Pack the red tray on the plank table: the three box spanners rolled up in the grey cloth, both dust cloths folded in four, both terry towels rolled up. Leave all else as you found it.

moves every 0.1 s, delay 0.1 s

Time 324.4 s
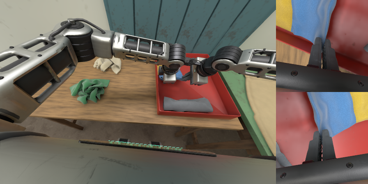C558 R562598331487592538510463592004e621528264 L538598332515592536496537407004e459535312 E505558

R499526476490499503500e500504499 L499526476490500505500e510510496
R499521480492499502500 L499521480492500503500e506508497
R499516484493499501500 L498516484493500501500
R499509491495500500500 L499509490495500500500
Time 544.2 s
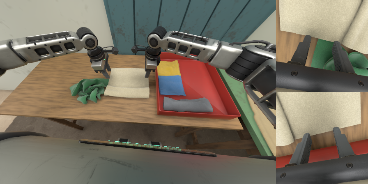C558 R512600346489599510503490599042e577542299 L457600345509599510497510401041e395537295 E505558

R500503463505502497497 L502504459507501500496
R500504464506501497500 L502506459507501501500
R500504464506501498497 L501511461507501501497
R500506464505502498500 L501514465507501501500
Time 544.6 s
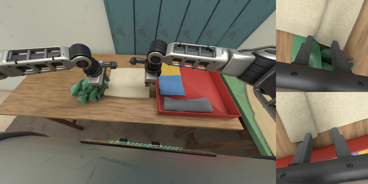C558 R512601328494598520505480598034e584543296 L457602325509597522496523403031e387537286 E505558

R500510466505502498500 L501510479
R500513470505501498500e499506498 L500504493501500500500
R500510482e499503499 L500501500
R500504494501500499500
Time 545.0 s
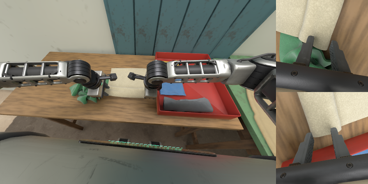C558 R512605314497596528507473596033e586546294 L457605318508596527495528404031e385540282 E505558

R500501499500500500503
hold
R500499500500500500495
hold
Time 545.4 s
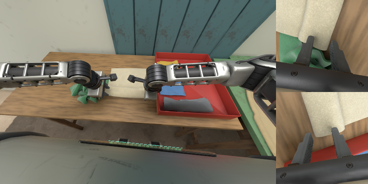C558 R512606314497596528507472596036e586547294 L458606318508596527495528404031e385540282 E505558

hold
hold
R496510501 L501510500501500500500
R494519501501500500500 L501519501502501500500
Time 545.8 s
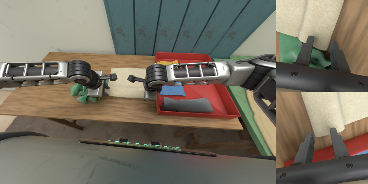C558 R512606314497596528507472596031e585546294 L458606318508596527495528404031e385540283 E505558

R496521501 L500520501
R498516500501500500495 L500516500501500500496
R500510499 L500509499
R500504498500500500495 L500504498500500500495
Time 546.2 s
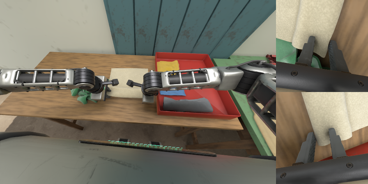C558 R510614314497596529507471595027e583551293 L458614318509595529495530405027e386543283 E505558

R500501498 L500502497
R500501497500500500495 L500501497500500500495
R500501497 L500501496
R500501497500500500495 L499501497499500500495
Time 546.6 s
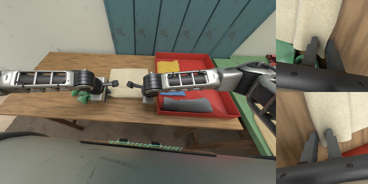C558 R510614313497595530507471595017e583551293 L458614317509595530494530405018e386543282 E505558

R500501497 L499501497
R500501497499500500496 L499501498500500500496
L500501497
R500501498 L500501497500500500497
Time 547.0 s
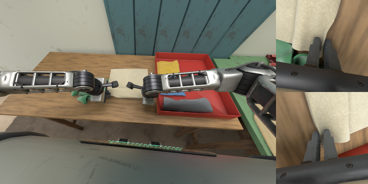C558 R510614312497595530507471595008e583552293 L458614316509595529494530405010e385543282 E505558

R500501498
L500501499499500500503
R500500500500500500500 L500500500500500500500
R500500500500500500504
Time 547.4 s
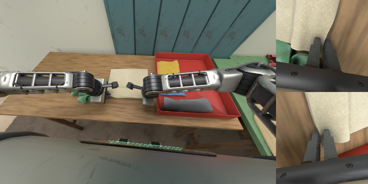C558 R510614312497596529507471595008e583552293 L458614315509595529495529405009e385544282 E505558

hold
R500501500500500500497
hold
hold
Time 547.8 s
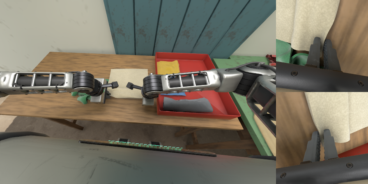C558 R510614312497595530507471595009e583552293 L458614315509595530495530405009e385544281 E505558

R500500500
R500500500500500500497 L500500500500500500497
hold
R500500501500500500497
hold
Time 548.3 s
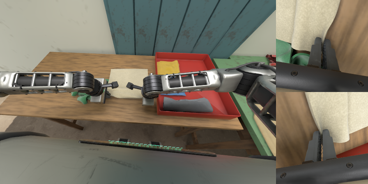C558 R510614312497595530507470595004e583552293 L458614315509595530494530405005e385543281 E505558

L500501500500500500497
R500501500
hold
R500501500499500500505 L500501500500500500505
hold
